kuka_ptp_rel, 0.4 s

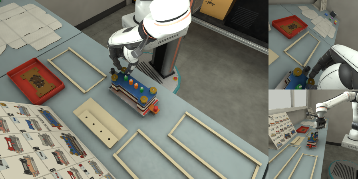R joints -58 24 88 -65 110 97, 435 376 101, 1 1 -100, 37 -93 0, 7, tips 22 46 176, 24 86 178, 9 63 89, -14 60 80, -31 59 72. Torso joints 428. Base. Camera 632 753 561, -32 -48 -82, -85 53 2

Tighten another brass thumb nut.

PTP_REL {A1 1.22, A2 3.40, A3 -4.97, A4 -0.54, A5 7.92, A6 2.31}
GRIP(0.0)
